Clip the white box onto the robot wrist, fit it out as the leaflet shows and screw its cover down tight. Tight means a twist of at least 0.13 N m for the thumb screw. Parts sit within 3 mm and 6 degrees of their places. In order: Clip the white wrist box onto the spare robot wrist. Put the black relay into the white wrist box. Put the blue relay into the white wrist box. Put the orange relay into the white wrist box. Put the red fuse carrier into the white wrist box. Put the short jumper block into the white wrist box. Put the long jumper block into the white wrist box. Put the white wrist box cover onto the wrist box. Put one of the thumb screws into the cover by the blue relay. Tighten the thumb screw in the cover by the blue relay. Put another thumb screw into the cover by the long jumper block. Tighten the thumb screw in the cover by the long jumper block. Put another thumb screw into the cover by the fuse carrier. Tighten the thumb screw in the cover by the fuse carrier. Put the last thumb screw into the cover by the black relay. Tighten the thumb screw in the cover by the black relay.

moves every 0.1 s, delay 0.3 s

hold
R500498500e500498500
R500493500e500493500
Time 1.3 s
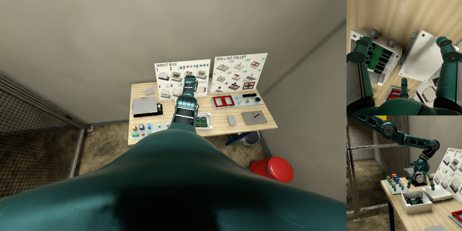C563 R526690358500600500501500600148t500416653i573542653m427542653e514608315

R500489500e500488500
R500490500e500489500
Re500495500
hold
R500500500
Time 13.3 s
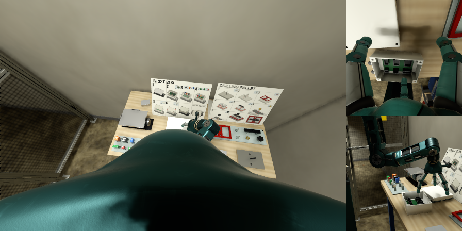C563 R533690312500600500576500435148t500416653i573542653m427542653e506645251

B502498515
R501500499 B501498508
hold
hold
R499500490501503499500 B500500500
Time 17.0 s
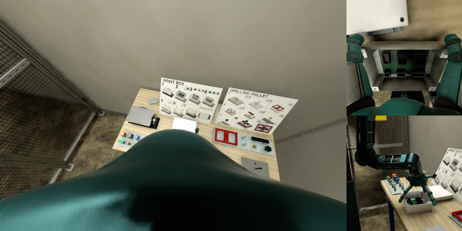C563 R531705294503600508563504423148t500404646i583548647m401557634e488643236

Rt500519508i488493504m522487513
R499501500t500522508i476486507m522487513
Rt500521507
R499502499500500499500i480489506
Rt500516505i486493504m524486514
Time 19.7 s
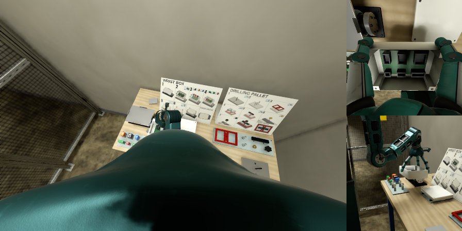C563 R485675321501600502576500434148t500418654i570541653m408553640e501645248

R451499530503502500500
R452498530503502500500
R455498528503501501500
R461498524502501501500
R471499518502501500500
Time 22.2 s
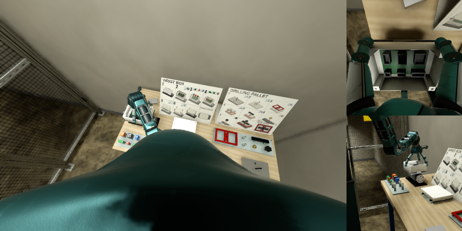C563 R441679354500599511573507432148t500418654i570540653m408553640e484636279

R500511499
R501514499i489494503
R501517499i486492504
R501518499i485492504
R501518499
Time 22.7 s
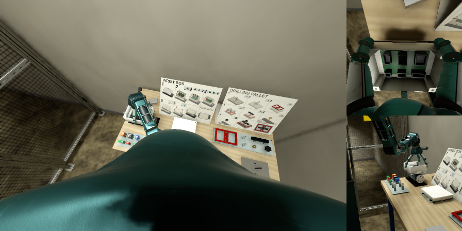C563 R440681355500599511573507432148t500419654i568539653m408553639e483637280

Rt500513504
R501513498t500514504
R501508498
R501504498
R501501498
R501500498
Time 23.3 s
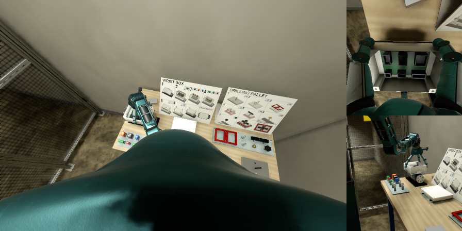C563 R440682356499599510573508433148t500420655i566538654m407554638e483636281

hold
hold
Rt500491496i506503499m503499502
Rt500482491i516509494m495503496
Rt500476486i523513488m493504495
Rt500481488i522513487m493504495
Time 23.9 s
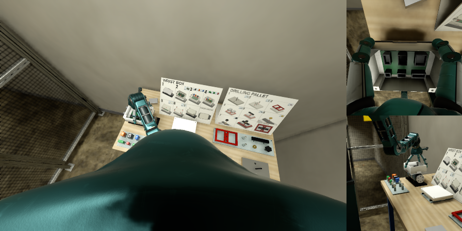C563 R441681354500599510573507432148t500420655i565538654m407554639e484637279

R500501500t500496498i517510488m497502497
Rt500503502i505503496m501499500
Rt500504503i498499502
Rt500501500
Rt500499499i497498503m499501499
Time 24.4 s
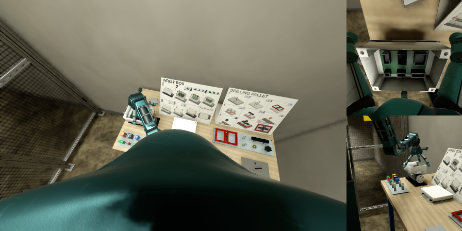C563 R441681354500599510573507432148t500396641i591553641m399558632e484637279

hold
hold
R500492499
R499482498
R499468498
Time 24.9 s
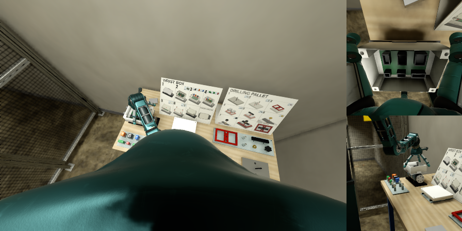C563 R441682354500599510573507432148t500399643i589552643m401557634e484637279

R500460499
R500470500t500499500
R500488500
hold
hold
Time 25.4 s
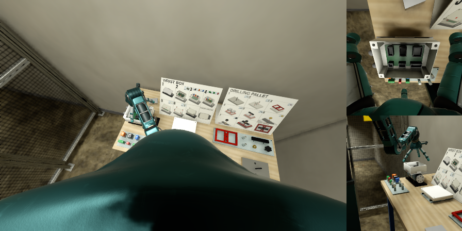C563 R441668354500599511573507432148t500399643i589551643m401557634e483636280

R496500491499495499500t500523509i479488509m531482519
R490500479498489499500t500529509i474485509m536479519
R484501465497481499500t500525507
R480502457497476498500i486492502m518490504
R477501452497473498500i489493500m512493500
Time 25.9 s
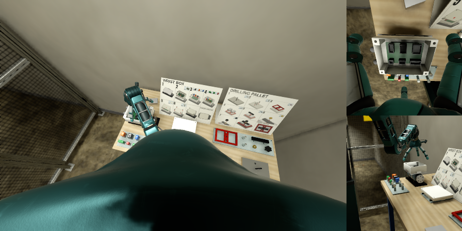C563 R439667351501600510576506436148t500410649i579546649m414550644e482635281

R477502449496472499500t500501500i489494500m511494500
R477503449495471499500t500502500i490494500m511494500
R477507451495470499500t500504499i489494500m511493500
R481521459496471500500t500508499i489494500m511494500
R486537470497474500500t500511500i489494500m511494500
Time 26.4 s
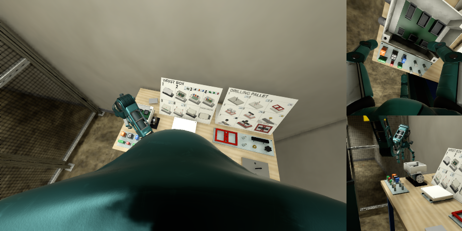C563 R429668328500600505597501475117t500428653i555532652m445532652e482638273

R493547484498479500500t500512500i489494500m511494500
R498548495499484500500t500511500i490494500m510494500
R500540500499489501500t500510500i490494500m510494500
R500527501500492501500t500509500i490494500m510494500
R500513500t500511500i490494500m510494500
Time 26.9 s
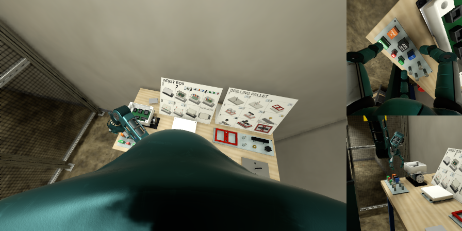C563 R422684312501600500598499520083t500442652i539523652m461523652e482640268

Rt500512500i496498500m504498500
Rt500512500i496498500m504498500
Rt500512500
Ri499500500m501500500
Rt500508497i487492495m513493495
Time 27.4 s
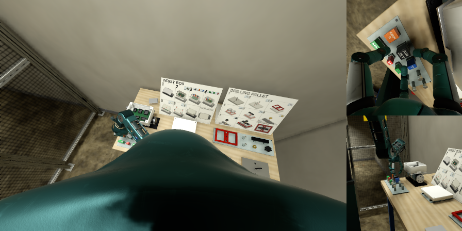C563 R422693312500600500596500529053t500458652i527516652m473516652e482640267

Rt500501500i499499500m501499500
R500500500t500503499i496498499m503498499
R500501500t500515496i485491493m515491493
R500502500t500502501i504502501m497502501
R500504499t500505499i495497498m506497498
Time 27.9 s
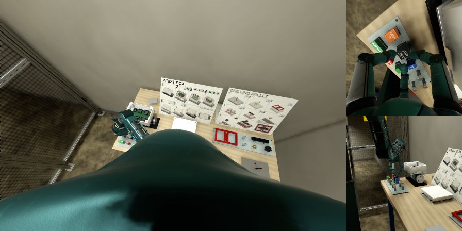C563 R422693312500600500596500529035t500469651i520512651m479512651e482640267

R500506499t500493503i512507505m489507505
R501509498
R501513498
R500515499
R500511500
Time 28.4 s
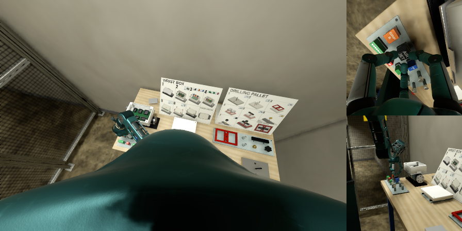C563 R422695311500600500596500529030t500475651i519511651m481511651e483640267

hold
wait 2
Rt500505500i495497500m505497500
hold
Rt500505500i495497500
Rt500501500i495497500m501499500
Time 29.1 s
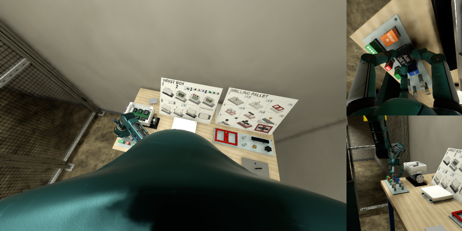C563 R422700311500600500596500529040t500472652i525514653m476514653e483641267

Rt500499500i495497500
Rt500506497i492496496m509495496
Rt500513495i487492492m516491492
Rt500513495m516490492
R500495500m515491493
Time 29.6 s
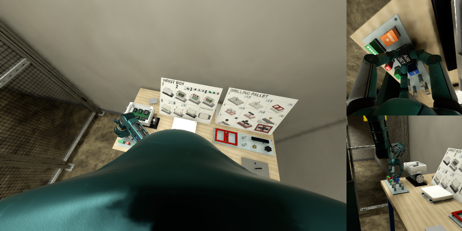C563 R422700311500600500596500529031t500475653i519511653m479512653e483641267

R500486500i490494495
R500477500500499500500m514491493
R500471500499497500500m514491493
R502466504499497500500t500512495i492495496m514490493
R507461510500497500500m514490492
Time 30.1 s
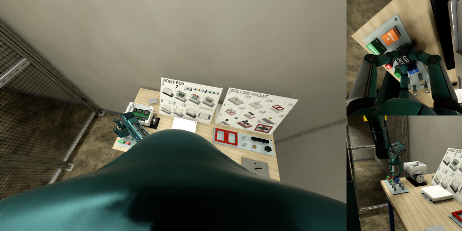C563 R422698311500600500596500529027t500477652i517510651m481511652e483641267

R512459516t500514494i490494495m516489491
R516459522t500515493i488493494m518487490
R519462527t500517493i487492493m519486489
R523466531499501499500m519486489
R525472534499502499500m519486488
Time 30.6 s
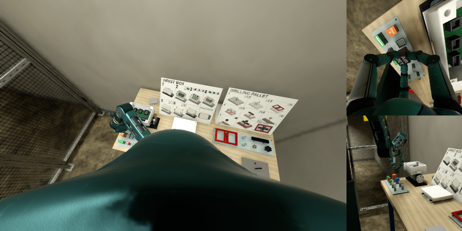C563 R425680314499600500594500533025t500477652i515509651m481511652e482639270

R528480537500503499500i488492493m519485488
R530489540500504500500m519485488
R531496541500504500500t500517492m519485488
R529504538500503499500m519485489
R525513533i488492494m518484489
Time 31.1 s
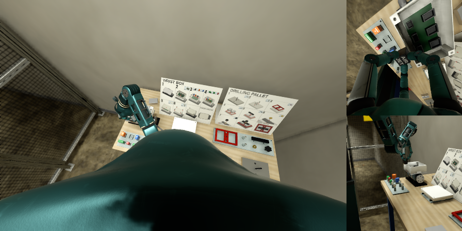C563 R436664331500600500595500531025t500477652i515508650m481511652e481634283

R517519524501500500500t499517492i488492494m518484489
R509520513501498500500t499517492i488492494m518484489
R503514505t499517492i488492493m518484488
R501506501t499517492i488492493m518483488
Rt499517492i489492494m518483489
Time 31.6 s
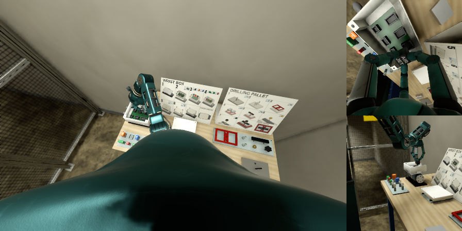C563 R449667349500600499596500527025t500477652i515508651m481511652e486629293

Rt499517492i489493494m518483488
Rt499517492i489493494m518483488
Rt499517492i489493494m518483488
Rt499517492i490493494m518483488
Rt499517492i490493495m518482488
Rt499517492i490493495m518482488
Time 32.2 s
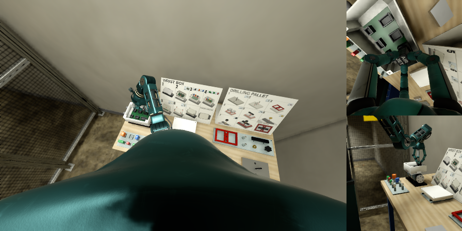C563 R451671350500600500596500529025t500477652i515508651m481511652e486629294

R500501500t499525486i481488488m526478480
R500503500t499528484i477486485m530476476
R501505500t499528483i477486484m530476475
R501506501t499528484i478486485m531475476
R501507502t499528484i478486485m531475475
R501508502t499527485i479487485m531475475
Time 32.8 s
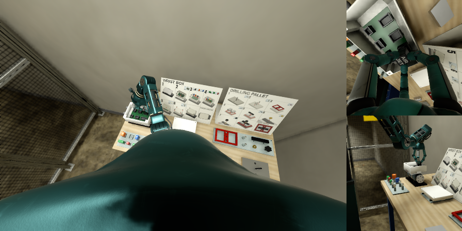C563 R450672350500600500596500529023t500478652i514508651m481511652e486629294

R501510502t499527485i479487486m531475475
R501512501t499527485i479487486m530475475
R501514501t499527485i480487487m530475476
R501516501t499527485i480487487m529475477
R501515501t500526486i473484479m532481478
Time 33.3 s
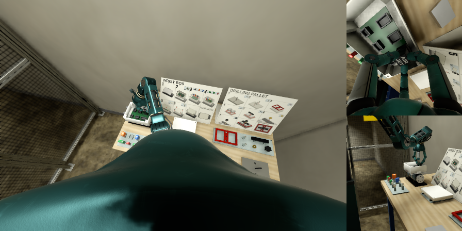C563 R450675351500600500596500529023t500478651i514508650m481511651e486629295

hold
R500511499
R500507499
R500504499
R500501499
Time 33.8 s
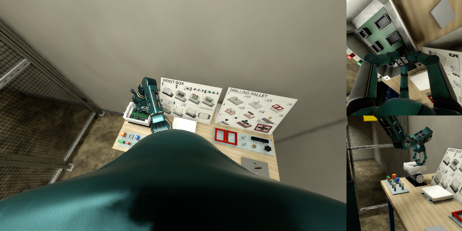C563 R450676352499600501596501529023t500478651i514508650m481511651e486629295

R500499498
hold
hold
hold
Rt500514494i485492491m518490491
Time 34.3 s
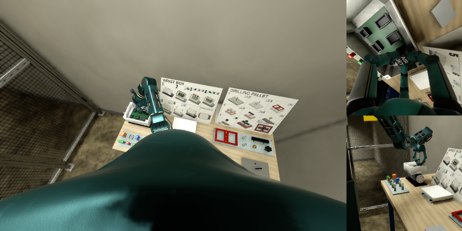C563 R451675351500600500596500529023t500478651i514508650m481511651e487629294

Rt500501500i499500500m501500500
Rt500499500i501500500m499500500
Rt500499500i501501500m499501500
R500501500t500499499i501501499m499501499
Rt500498499i502501499
Rm499501500
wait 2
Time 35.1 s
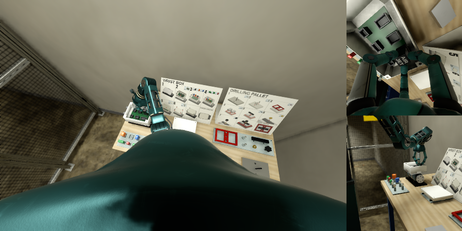C563 R451675351500600500596500529029t500475652i516509651m479512652e487629294

R500499500i504502501
R500494500t500500501i505503502m499501501
R500485500t500499501i505503502
R497483492t500499501i504502501
R492488478500499500500i502501501
R486496462m499500500
R482500453500498500500
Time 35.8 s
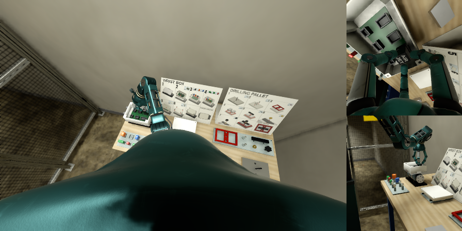C563 R451673351500600500596500528035t500473652i521512652m477513652e487629294

R481505449
R482511450499498500500
R483519454
R484528459
R487536465
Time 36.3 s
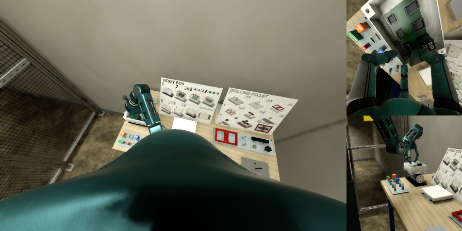C563 R444670332500600501595500531038t500473652i524514653m476514653e486636281

R490539472
R493536480500501501500
R496528489500502501500
R498518495500502500500
R500508499
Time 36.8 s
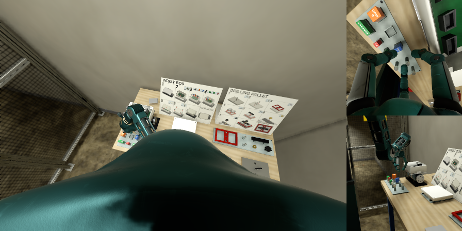C563 R437685312501600500595499532038t500473652i523514653m476514653e489642265

R500502500
hold
hold
hold
R500507500
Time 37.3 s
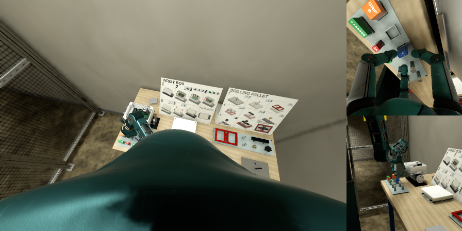C563 R436693309501600500596500529038t500473652i523514653m476514653e491643261

R500514500500501501500
R500517500
R500514500
R500508500
R500503500
hold
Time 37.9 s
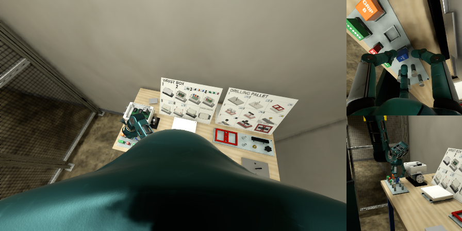C563 R435699309500600500596500529038t500473652i523514653m476514653e491643261

hold
Rt500502500i497498500m503498500
Rt500504500i495497500m505497500
hold
Rt500504501i495497500m505497500
Rt500504501i495497500m505497500
Rt500505500i495497500m505497500
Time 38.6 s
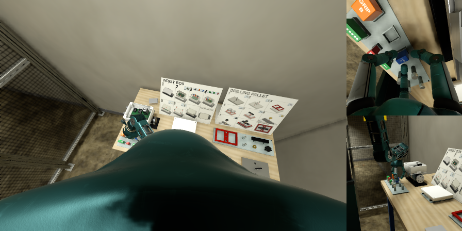C563 R435700309500600500596500529034t500475652i521512653m478513653e491643261

Rt500506500i495497500m505497500
Rt500506500i495497500m505497500
Rt500501500i497498500m501499500
Rt500506496i492495495m508495495
Rt500512493i484491490m516491490
